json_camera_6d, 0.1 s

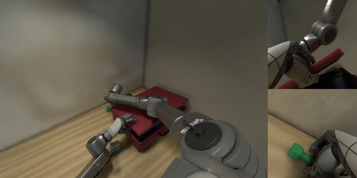R -177 147 983, 7 88 48, -46 -40 80, 43, tips 14 21 134, 25 81 135, 6 81 135, -11 81 131. L -3 207 674, 76 8 64, -26 95 18, 22, tips 16 -32 133, 25 -71 135, 6 -71 135, -11 -69 131. Base. Head -41 36. Camera 1529, 0 -81 -58
{"right": {"position": [-0.177, 0.147, 0.983], "rotation": [-0.886, 0.272, -0.375, -0.458, -0.396, 0.796], "gripper": 0.043, "thumb": [0.014, 0.021, 0.134], "index": [0.025, 0.081, 0.135], "middle": [0.006, 0.081, 0.135], "ring": [-0.011, 0.081, 0.131]}, "left": {"position": [-0.003, 0.207, 0.674], "rotation": [0.596, 0.303, -0.744, -0.256, 0.949, 0.181], "gripper": 0.022, "thumb": [0.016, -0.032, 0.133], "index": [0.025, -0.071, 0.135], "middle": [0.006, -0.071, 0.135], "ring": [-0.011, -0.069, 0.131]}, "base": [0.000, 0.000, 0.000], "head": [-0.721, 0.620]}

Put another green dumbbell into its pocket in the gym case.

{"right": {"position": [-0.177, 0.154, 0.988], "rotation": [-0.887, 0.272, -0.374, -0.458, -0.398, 0.795], "gripper": 0.043, "thumb": [0.014, 0.021, 0.134], "index": [0.025, 0.081, 0.136], "middle": [0.007, 0.081, 0.135], "ring": [-0.011, 0.081, 0.131]}, "left": {"position": [-0.003, 0.207, 0.673], "rotation": [0.595, 0.303, -0.744, -0.264, 0.949, 0.175], "gripper": 0.008, "thumb": [0.015, -0.037, 0.132], "index": [0.025, -0.069, 0.135], "middle": [0.006, -0.070, 0.135], "ring": [-0.011, -0.067, 0.130]}, "base": [0.000, 0.000, 0.000], "head": [-0.719, 0.620]}
